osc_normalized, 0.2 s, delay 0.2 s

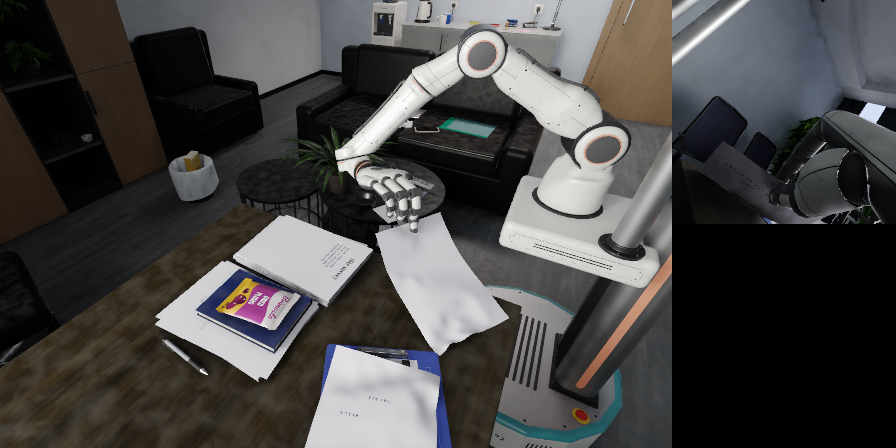R 383 335 887, -61 48 -63, -55 32 77, 16, tips 22 60 178, 24 80 179, 7 115 157, -17 103 149, -32 90 132. Camera 173 1021 1416, 42 -68 -60, -86 -51 -1

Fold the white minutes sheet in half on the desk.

[0.024, 0.102, 0.191, -0.114, -0.127, 0.008, 0.93, 0.000, 0.000, 0.000, 0.000, 0.000, 0.000, 0.000, 0.013, 0.012, 0.000, 0.013, 0.013, 0.001, 0.009, 0.010]
